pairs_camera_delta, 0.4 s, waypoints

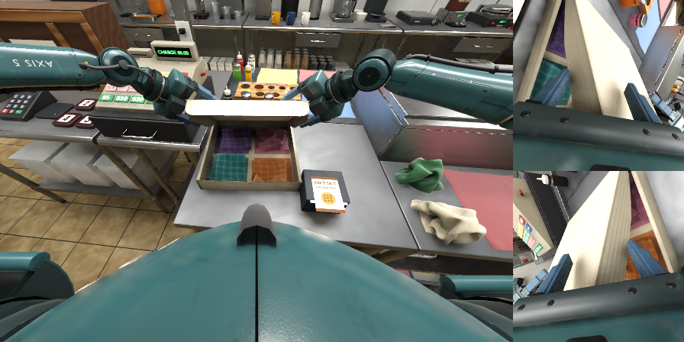R 112 -173 504, -56 11 82, 71 58 40, 86. L -152 -176 505, 60 13 79, 71 -54 -44, 86. Base. Head 0 52. Camera 495, 0 -62 -79

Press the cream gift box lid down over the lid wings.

R: position x=-8 y=+0 z=+5 rotation rx=-0.4 ry=+0.1 rz=+0.1 grip=-3 | L: position x=+3 y=-1 z=+6 rotation rx=-0.3 ry=-0.3 rz=+0.0 grip=-9 | base forward=+0 left=+0 turn_left=+0.0 | head pan=-0.2 tilt=-0.1
